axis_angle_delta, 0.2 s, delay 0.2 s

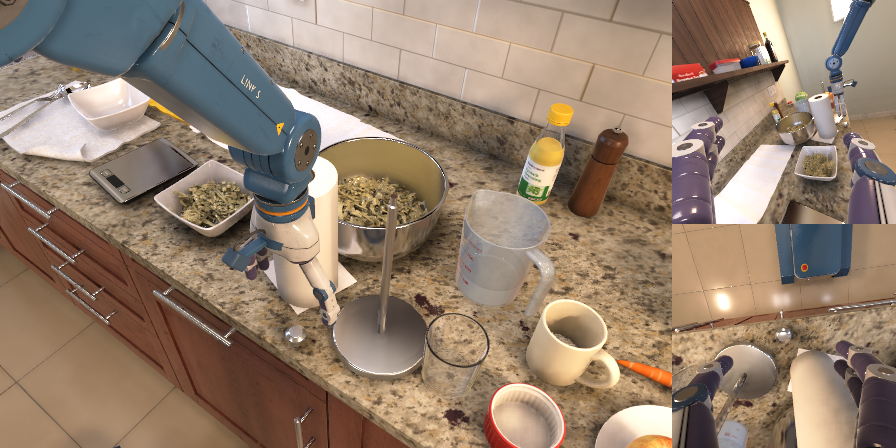R 491 -273 121, 0 1 -100, 7 100 1, 113, tips 0 -66 146, 12 64 147, -12 64 148. L 544 254 344, 40 -92 -6, -85 -34 -40, 126, tips 0 75 145, 12 -74 147, -12 -74 147. Camera 197 -564 633, 58 43 -69, 59 -81 -1

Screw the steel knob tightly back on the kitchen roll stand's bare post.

right position: 0.0 -0.1 -4.9; rotation: -0.51 0.55 -0.66 0.6; gripper: 8.8; thumb: 0.0 1.0 -0.1; index: 0.0 -1.7 -0.1; middle: 0.0 -1.6 -0.1
left position: 0.0 0.0 0.0; rotation: 0.09 0.63 0.77 0.1
